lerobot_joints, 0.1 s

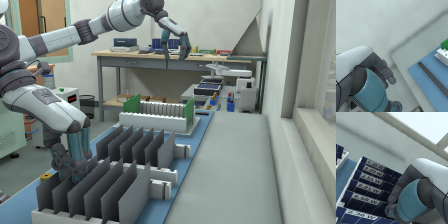R joints 146 85 -99 124 -120 77 -116, 670 -466 90, 9 -3 -100, 92 -39 10, 0, tips 21 46 153, 24 71 155, 8 54 93. L joints 151 65 -95 94 92 -71 16, 799 390 225, -1 0 -100, -97 26 1, 41, tips 22 -27 153, 30 -89 155, 6 -88 155. Torso joints 280. Base. Camera 885 -949 351, -8 96 -27, 100 9 2
{"right_j1.pos": 145.9, "right_j2.pos": 84.9, "right_j3.pos": -99.4, "right_j4.pos": 124.0, "right_j5.pos": -120.5, "right_j6.pos": 77.0, "right_j7.pos": -115.7, "right_grip.pos": 0, "right_thumb_x.pos": 21.3, "right_thumb_y.pos": 46.0, "right_thumb_z.pos": 153.0, "right_index_x.pos": 24.3, "right_index_y.pos": 70.5, "right_index_z.pos": 154.6, "right_middle_x.pos": 8.5, "right_middle_y.pos": 54.0, "right_middle_z.pos": 93.2, "left_j1.pos": 151.3, "left_j2.pos": 64.6, "left_j3.pos": -95.2, "left_j4.pos": 94.5, "left_j5.pos": 92.2, "left_j6.pos": -71.3, "left_j7.pos": 16.3, "left_grip.pos": 34, "left_thumb_x.pos": 21.7, "left_thumb_y.pos": -27.4, "left_thumb_z.pos": 153.2, "left_index_x.pos": 29.8, "left_index_y.pos": -88.6, "left_index_z.pos": 154.8, "left_middle_x.pos": 5.8, "left_middle_y.pos": -88.5, "left_middle_z.pos": 154.6, "t1.pos": 280.0, "forward.pos": 0.0, "left.pos": 0.0, "turn_left.pos": 0.0}

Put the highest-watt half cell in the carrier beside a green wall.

{"right_j1.pos": 145.7, "right_j2.pos": 85.3, "right_j3.pos": -99.5, "right_j4.pos": 124.4, "right_j5.pos": -121.1, "right_j6.pos": 76.7, "right_j7.pos": -115.5, "right_grip.pos": 0, "right_thumb_x.pos": 21.3, "right_thumb_y.pos": 49.9, "right_thumb_z.pos": 153.0, "right_index_x.pos": 24.3, "right_index_y.pos": 67.5, "right_index_z.pos": 154.6, "right_middle_x.pos": 8.5, "right_middle_y.pos": 54.0, "right_middle_z.pos": 93.4, "left_j1.pos": 151.3, "left_j2.pos": 64.6, "left_j3.pos": -95.2, "left_j4.pos": 94.5, "left_j5.pos": 92.2, "left_j6.pos": -71.3, "left_j7.pos": 16.3, "left_grip.pos": 35, "left_thumb_x.pos": 21.5, "left_thumb_y.pos": -26.7, "left_thumb_z.pos": 153.2, "left_index_x.pos": 29.8, "left_index_y.pos": -88.6, "left_index_z.pos": 154.9, "left_middle_x.pos": 5.8, "left_middle_y.pos": -89.3, "left_middle_z.pos": 154.6, "t1.pos": 280.0, "forward.pos": -0.1, "left.pos": 0.0, "turn_left.pos": 0.0}
